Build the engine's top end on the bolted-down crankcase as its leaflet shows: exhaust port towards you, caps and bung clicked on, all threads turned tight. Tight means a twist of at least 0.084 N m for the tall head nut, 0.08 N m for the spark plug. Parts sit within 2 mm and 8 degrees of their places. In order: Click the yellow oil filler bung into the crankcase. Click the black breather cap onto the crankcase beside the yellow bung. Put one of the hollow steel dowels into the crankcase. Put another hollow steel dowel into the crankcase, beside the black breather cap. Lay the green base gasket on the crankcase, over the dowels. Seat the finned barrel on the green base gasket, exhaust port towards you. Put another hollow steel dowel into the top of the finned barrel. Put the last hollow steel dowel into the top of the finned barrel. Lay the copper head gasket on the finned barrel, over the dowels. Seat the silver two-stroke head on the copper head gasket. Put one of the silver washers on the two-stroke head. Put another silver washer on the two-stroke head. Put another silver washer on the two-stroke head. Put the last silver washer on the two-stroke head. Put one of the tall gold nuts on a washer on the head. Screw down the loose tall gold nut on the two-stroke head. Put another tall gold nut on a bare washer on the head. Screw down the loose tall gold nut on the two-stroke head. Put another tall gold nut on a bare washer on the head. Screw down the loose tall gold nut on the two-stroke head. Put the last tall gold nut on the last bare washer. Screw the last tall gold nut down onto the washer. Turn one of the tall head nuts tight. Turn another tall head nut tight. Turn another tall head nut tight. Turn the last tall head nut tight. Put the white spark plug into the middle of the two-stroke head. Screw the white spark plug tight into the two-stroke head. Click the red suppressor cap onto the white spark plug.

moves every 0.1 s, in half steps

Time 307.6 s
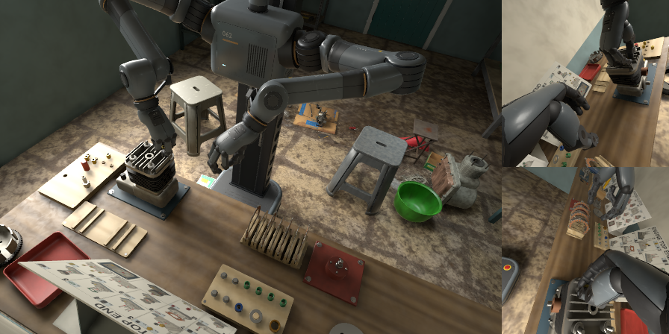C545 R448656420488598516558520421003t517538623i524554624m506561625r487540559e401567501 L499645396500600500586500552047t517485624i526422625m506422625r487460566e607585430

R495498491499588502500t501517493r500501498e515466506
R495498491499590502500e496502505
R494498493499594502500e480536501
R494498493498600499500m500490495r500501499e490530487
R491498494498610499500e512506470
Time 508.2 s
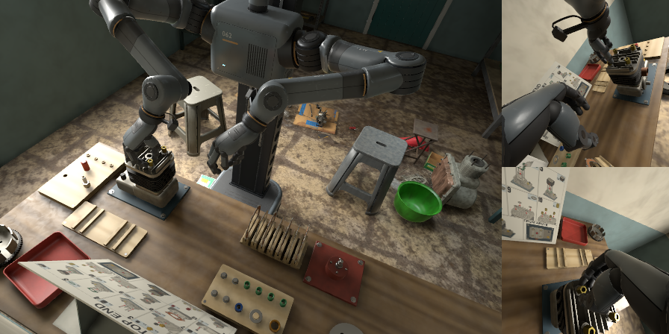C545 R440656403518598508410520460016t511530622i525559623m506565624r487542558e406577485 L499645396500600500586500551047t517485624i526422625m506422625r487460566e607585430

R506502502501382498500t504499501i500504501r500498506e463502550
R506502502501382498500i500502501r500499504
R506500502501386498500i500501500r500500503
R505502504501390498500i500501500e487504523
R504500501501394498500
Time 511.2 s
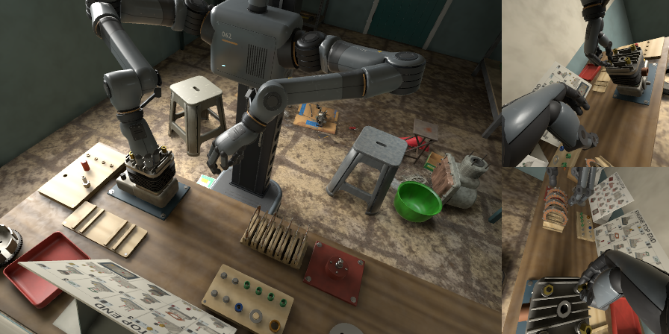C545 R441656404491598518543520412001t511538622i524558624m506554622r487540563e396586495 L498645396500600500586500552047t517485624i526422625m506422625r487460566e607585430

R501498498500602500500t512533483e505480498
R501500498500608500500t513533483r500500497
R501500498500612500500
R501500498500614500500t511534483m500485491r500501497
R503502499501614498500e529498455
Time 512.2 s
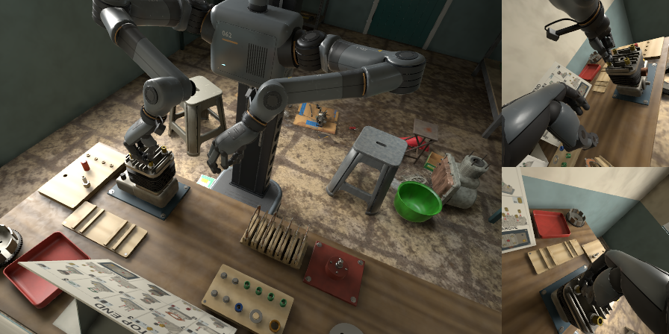C545 R440655404522598498403522507000t512544620i524555624m506549622r487542556e409583479 L498645396500600500586500551047t517485624i526422625m506422625r487460566e607585430

R503510497502598501500e533514466
R504510495500554500500
hold
hold
hold
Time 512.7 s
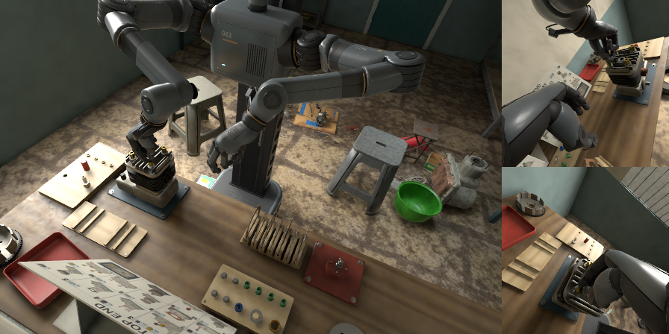C545 R440655405519598488416522549000t510544620i524552623m506550623r486542556e413584475 L498645396500600500586500551047t517485624i526422625m506422625r487460566e607585430

Rt511526487i499484493m500487492
Rt508513495i500494497m500496496r500499504
Rt505494501i501507500m500508500r500500507
Rt503484503i501513501m500514501r500499507
R503510493t504482504i501513501m500514502r500499506
Rt505481504i501511501m500512502r500499504
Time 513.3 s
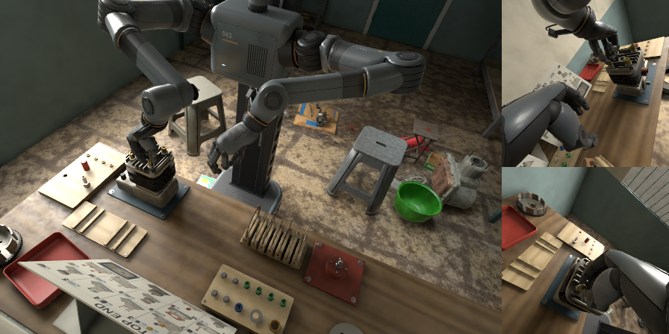C545 R441656403519598488416522549013t513533622i525563624m506563624r487541564e413585474 L499645396500600500586500552047t517485624i526422625m506422625r487460566e607585430

Rt506491502i500503501m500504501r500499503
Rt503499500m500499500
R500498504i500498500m500498500
Rt499503500 L499500502
hold
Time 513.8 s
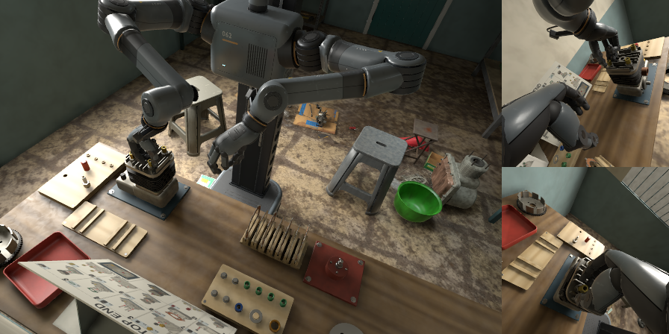C545 R441656404519598488416522549022t517527623i525566625m506566625r487540567e413585474 L499645396500600500586500552047t517485624i526422625m506422625r487460566e607585430

hold
L500500500
hold
hold
R500484500
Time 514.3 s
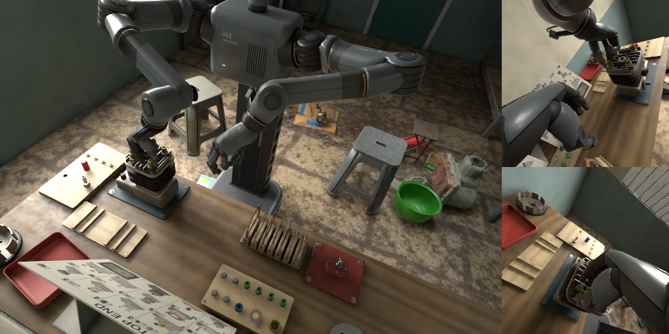C545 R441656404519598489416522549021t517528624i525566625m506566625r487540567e413585474 L498645396500600500586500552047t517485624i526422625m506422625r487460566e607585430

R500468500
R500462500e506472502
R500466500e510462502 L502500501
R500478500e508474501
hold
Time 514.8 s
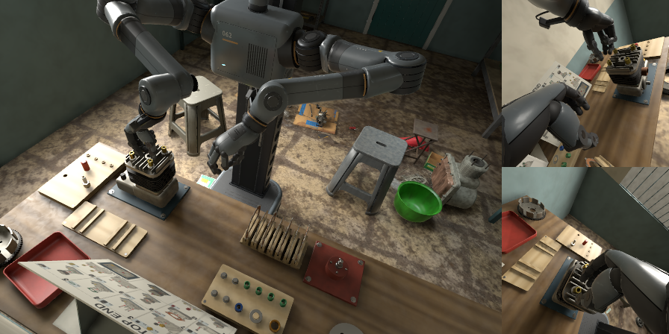C545 R441648403519597488416522549021t517528624i525566625m506566625r487540567e414578475 L499645396500600500586500552047t517485624i526422625m506422625r487460566e607585430

hold
hold
hold
Rt500496501i501506502m500496497
Rt500484502i502519503m500485486
Rt500470500i503529501m500477467
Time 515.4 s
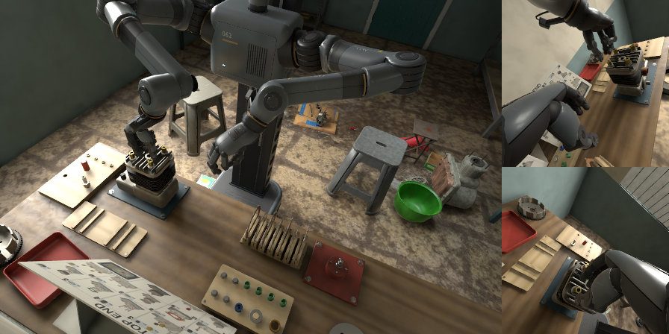C545 R441648403519597488416522549027t517523625i526573627m506560620r487540567e414578475 L499645396500600500586500552047t517485624i526422625m506422625r487460566e607585430

Rt500466498i503531498m500482461
Rt500473496i502522496m500492469
hold
Rm500500494
Rm500501496
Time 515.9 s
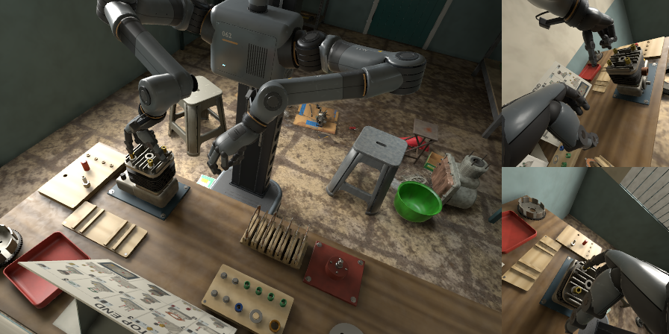C545 R441648403519597489416522549070t517488622i529605624m506543579r487540567e414578475 L499645396500600500586500552047t517485624i526422625m506422625r487460566e607585430

R499500502502498501500t500502501i499493502m500501496
R499500502504488500500t500508502i499487502
R501500503506474500500t500511502i498485501
R503500503508454501500t500513501i499489500
R505500504512436503500i499491499
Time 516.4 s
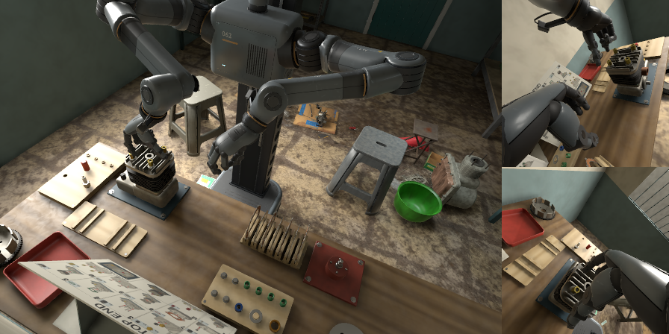C545 R441648404520598495410520538056t517495624i528591625m506544575r487540567e414578476 L499645395500600500586500552047t517485624i526422625m506422625r487460566e607585430

R506502507515426506500i499490500e494490509
R506502507513422510500t500505499i499489500e494488510
R508500507513420511500t500509500i499488500e490490513
R509500510511422511500t500511500i499488500e487490516
R509502510510422513500t500509500i499488500e486488520
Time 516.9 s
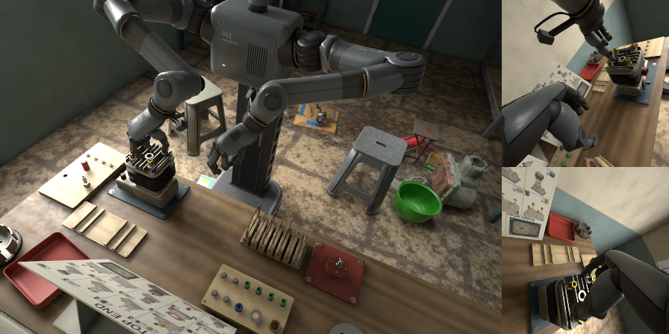C545 R443648407505598520408512463032t517510624i526573625m506544575r487540567e412576479 L499645395500600500586500552047t517485624i526422625m506422625r487460566e607585430

R509502510507420516500t500508500i499494500e482490523
R510502513505422515500t500508500i500495500e478490528
R509502514502422516500t500509500e476490533
R509502514500422515500t500511500e471494540
R509502514499422514500t500508498i499491497m500500499r500500499e466498547
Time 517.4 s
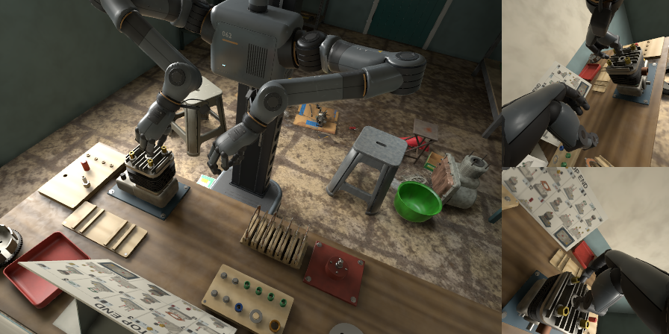C545 R444649410474595515457503410015t517523624i525565625m506544575r487540567e406573487 L499645395500600500586500552047t517485624i526422625m506422625r487460566e607585430

R507502516494422515500t500502500i500500499m500501500r500501500e463502554
R506504517492422514500t500502499i500499499r500501500e460506562
R506504517491422512500t500501500i501505501m500500501r500500501e460510568
R504502517489422511500t500502500e461514575
R504504517486422509500i500502501e464518580
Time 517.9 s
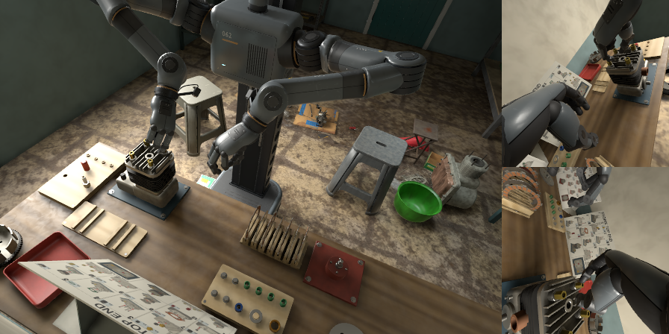C545 R446649413461590482530495405010t517527623i525564624m506544575r487541567e396575504 L499645396500600500586500552047t517485624i526422625m506422625r487460566e607585430

R502504516484422507500
R500504517485422505500
R498504516484422502500
R495504513483422500500
R494504510484422498500
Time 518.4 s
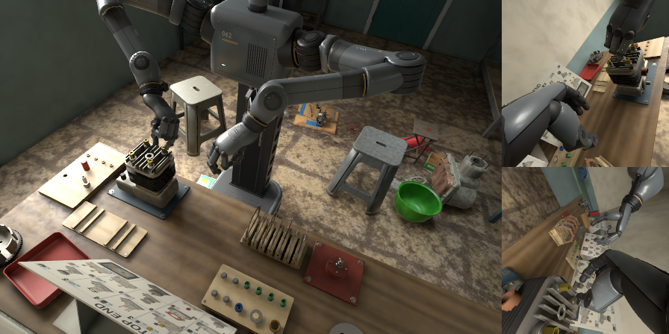C545 R447650416483582445587486453010t517528623i525565625m506544575r487540567e391578522 L499645396500600500586500552047t517485624i526422625m506422625r487460566e607585430

R494504509484422496500e508476490
R495502507485422494500
R493506508487424490500
R491504505489430489500e504518446
R493504501492446493500e505518448
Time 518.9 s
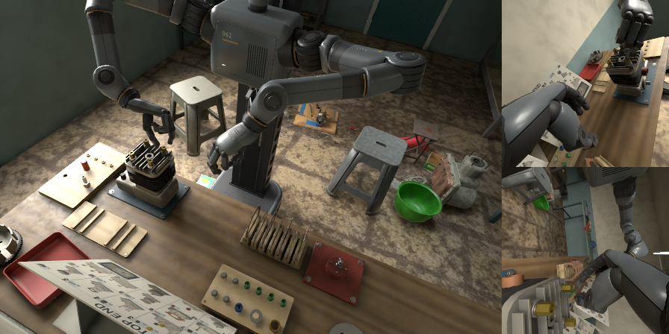C545 R448650419532572438595480525010t517528623i525565625m506544575r487540567e392577514 L499645396500600500586500552047t517485624i526422625m506422625r487460566e607585430

R496502499496464494500
R499498497499482497500
hold
R500500500
hold
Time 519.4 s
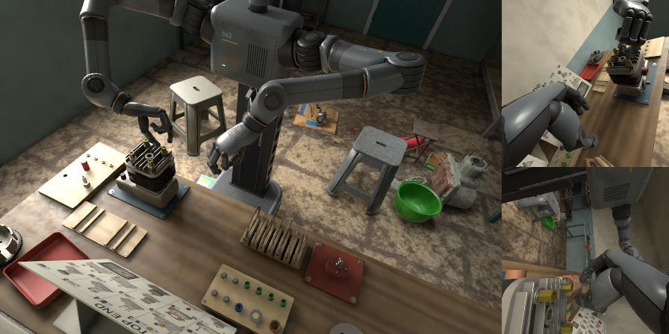C545 R448650419543570443589478541010t517528623i525565625m506544575r487540567e393578509 L499645395500600500586500552047t517485624i526422625m506422625r487460566e607585430

R500502500
R500512500
R497522501
R495528502
R495526502
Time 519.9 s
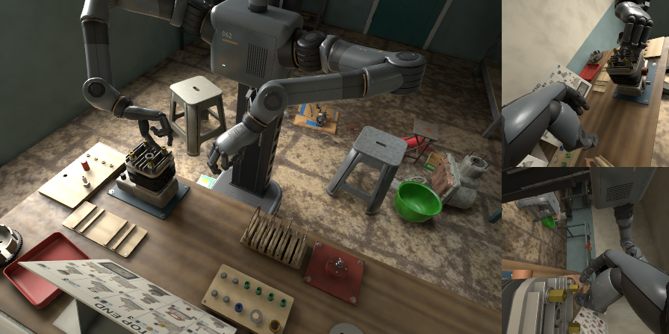C545 R447654420543570443589478541010t517528623i525565625m506544575r487540567e393580508 L499645395500600500586500552047t517485624i526422625m506422625r487460566e607585430

R497516501
hold
hold
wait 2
Rt500504500i500495500
hold
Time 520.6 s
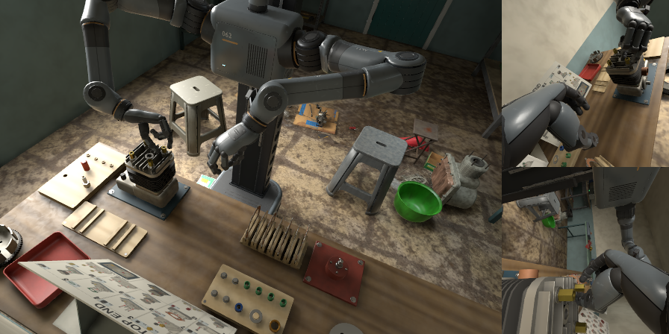C545 R447656420543570443589478540009t517529623i525564625m506544575r487540567e392581508 L499645396500600500586500552047t517485624i526422625m506422625r487460566e607585430

R502498501t500504500i500495500
Rt500504500i500494500
R500500500t500504500i500499500
R500500500500502500500t500506498i499492497m500500499r500500499
R502500501500520500500t502520492i498479490m500500497r500500497
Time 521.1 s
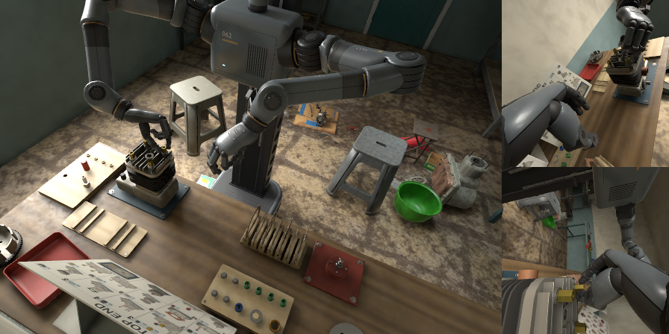C545 R447656420543570443589478540002t517533624i525559625m506544575r487540567e392581508 L499645396500600500586500552047t517485624i526422625m506422625r487460566e607585430

R504500501500540500500t504532485i497467481
R505498504500550500500t505534483i497466479m500500497r500500497
R505496504500550500500t506533484i497466479m500500497r500500497
R506496502498550499500i497467480m500500497r500500497
R504494500497546501500t508534483m500500497r500500497
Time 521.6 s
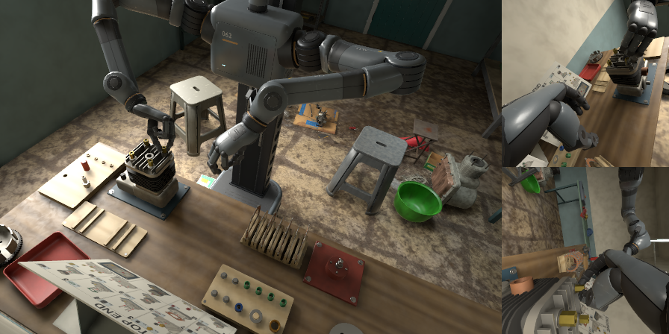C545 R447657420515571431597478498000t513535623i524555623m506544570r487540562e389584523 L499645396500600500586500552047t517485624i526422625m506422625r487460566e607585430

R502494501499536502500t509535482i497470481m500500497r500500497
R502496501499526502500
R500496500497520501500t511535482i498471482m500500497r500501497
R499494502497520501500
R500494500497524501500t512536482i498472483m500500497r500501498
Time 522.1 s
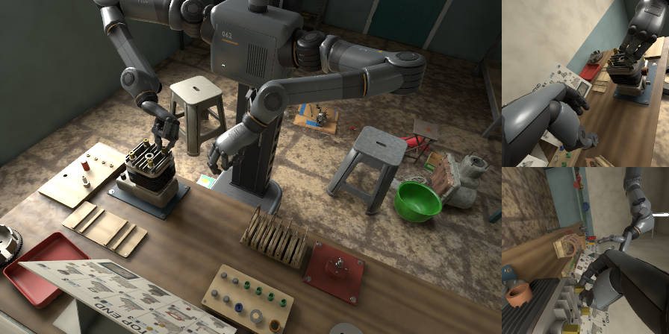C545 R448657420498571430594478475000t512534623i524553623m506544566r487541558e387599533 L499645395500600500586500552047t517485624i526422625m506422625r487460566e607585430

R500494500497534501500
R500492500497544501500
R501490498497548501500t513536482m500501499r500501499
R499490497497548501500
R496490499497532501500
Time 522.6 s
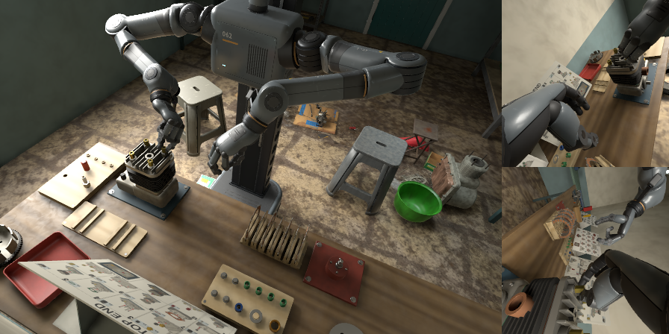C545 R448657420471572437577479440000t512535622i524554623m506545564r486542556e391624536 L499645395500600500586500552047t517485624i526422625m506422625r487460566e607585430

hold
R493490501
Rt514535481i498471482 L495498502
Rt511527489i498477488
Rt504510497i499491496 L499498504
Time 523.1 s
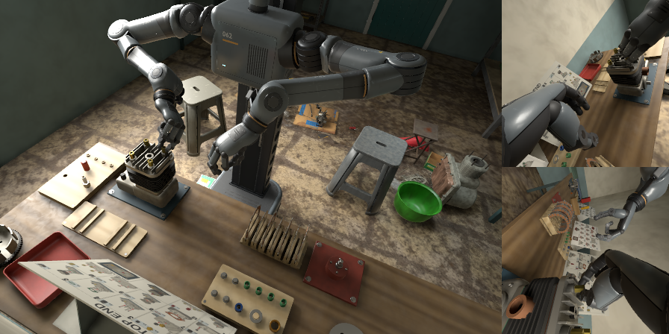C545 R448657420468572438574478437000t512536622i524555623m506545563r486543556e391627536 L499645395500600500586500552047t517485624i526422625m506422625r487460566e607585430

Rt499499500i500499500 L499500504
R494492498t499498500i500500499
R496494499t499497500i500500499
Rt500497500i500499499
Rt501493500i500502499m500500502r500499502
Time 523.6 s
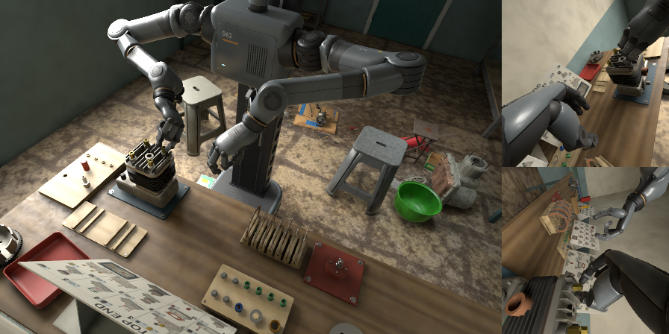C545 R447656420467571438574479436003t512533623i525561624m506545563r486543556e391626536 L499645396500600500586500551047t517485624i526422625m506422625r487460566e607585430

Rt503495501i500504500m500499505r500499505
Rt504496501i501505500m500498507r500497506
R501500498t503499501i500505501m500499507r500498506 L500498500
Rt502500500i500502500m500500506r500499505
Ri500499500r500500504
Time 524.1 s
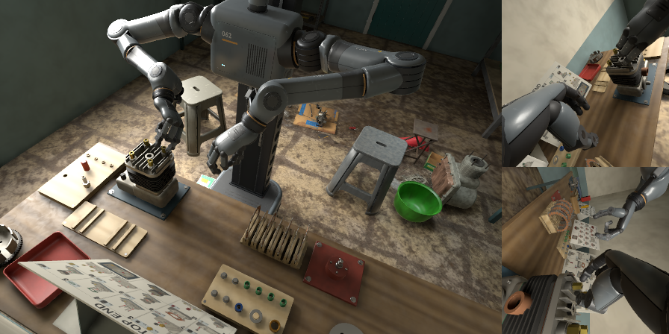C545 R447656420467571438574479436011t516528624i525567625m506543572r487540564e391626536 L498645395500600500586500551047t517485624i526422625m506422625r487460566e607585430

R503496499t501500500i500498500m500500503 L502500501
R502484501
R499474502500496500500m500500501
R499476502500480500500 L498500499
R499484502500464500500
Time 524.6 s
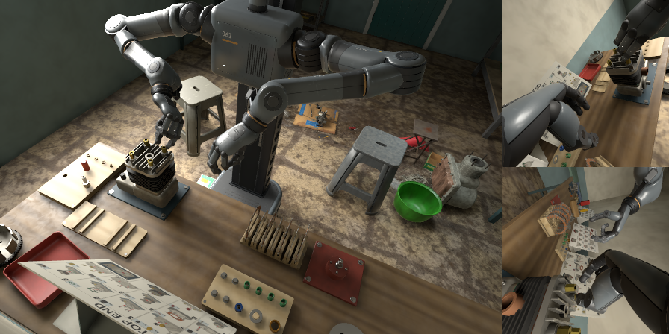C545 R447652420471571435578479441010t517528624i525565625m506543575r487540566e390620536 L499645395500600500586500552047t517485624i526422625m506422625r487460566e607585430

R497492503500454500500
R497498503502450501500
R497498501500464500500
R496498499501482498500
R497500501503490499500
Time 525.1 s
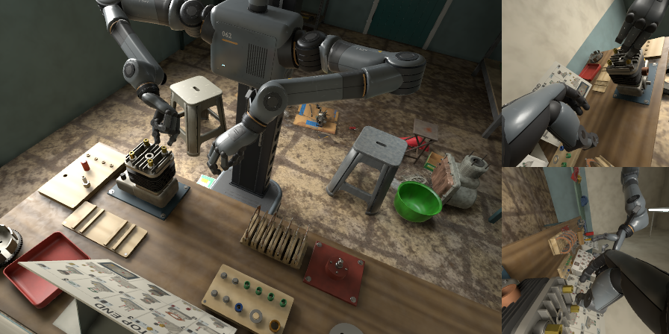C545 R447650420494571429593479471010t517528624i525565625m506543575r487540566e387598535 L499645395500600500586500552047t517485624i526422625m506422625r487460566e607585430

R504500501500488500500
R510504502500486500500
R506504500502488501500
R494500500502492501500
R491496496500494500500 L502500501
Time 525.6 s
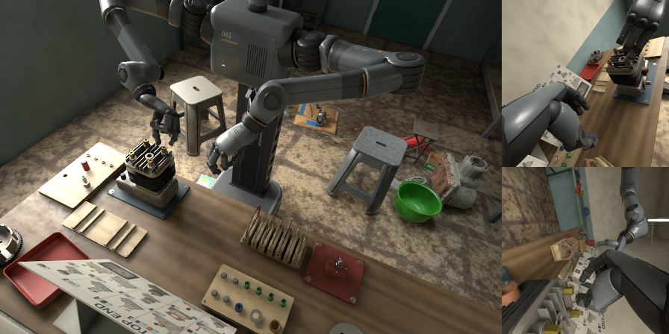C545 R448650420501570429596478480010t517528624i525565625m506543575r487540566e389582530 L498645395500600500586500552047t517485624i526422625m506422625r487460566e607585430

R497498497500492500500
R497502501500490500500
R494502504502490501500
R495500502502492501500
R498500499500490500500
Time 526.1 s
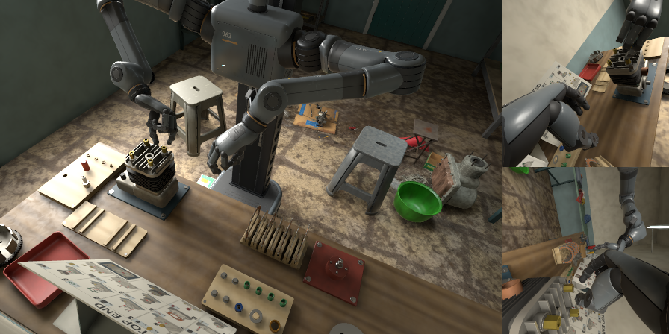C545 R447650420507570429597478487010t517528624i525565625m506543575r487540566e392572524 L499645396500600500586500552047t517485624i526422625m506422625r487460566e607585430

R498500499500486500500
R497500497499468502500e514476458
R495500496500450500500e514486443
R494506498502446501500e509504439
R494508498502452501500e504518446
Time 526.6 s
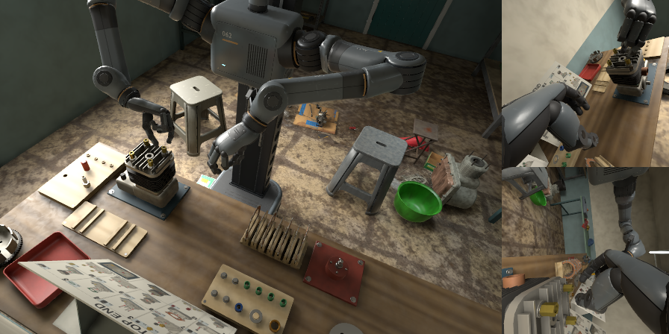C545 R447650420526570434596479516010t517528624i525565625m506543575r487540566e395569513 L499645396500600500586500552047t517485624i526422625m506422625r487460566e607585430

R497512497501462498500e501528453
R501520498501472498500e500530463
R500524500500484500500e498526478
R500524500e495522491
R500514500
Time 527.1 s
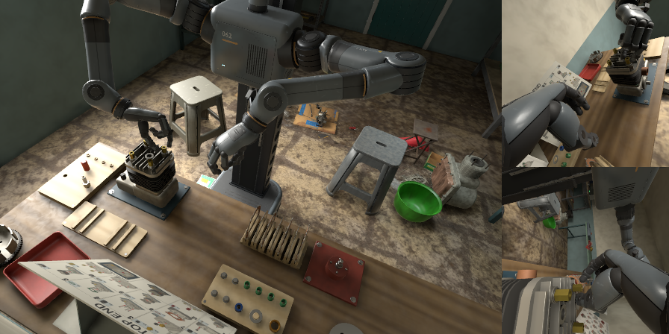C545 R447655420543571444589479541010t517528624i525565625m506543575r487540566e395576505 L499645395500600500586500552047t517485624i526422625m506422625r487460566e607585430

R500504500
hold
hold
Rt500503500i500498500
R503502499498500499500t500505500i499496500e496510505
hold
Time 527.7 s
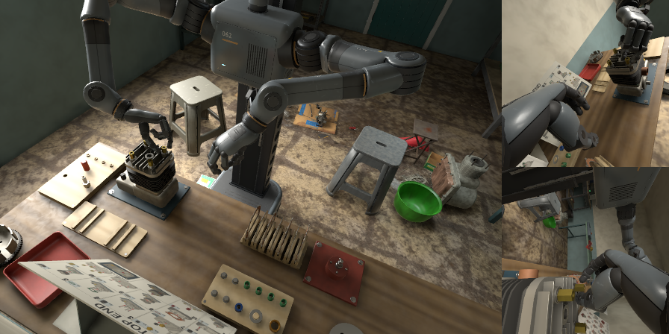C545 R447656420543570443589479541007t517530624i525563625m506543575r487540566e395577505 L499645396500600500586500552047t517485624i526422625m506422625r487460566e607585430

R500500500t500504500i500496500
Rt500504500i499496500
R502500501500504500500t500505500i499496500
R504500501500520500500t501506498i500495498e485514533
R503498503501536498500t503520493i499482492m500500497r500501498
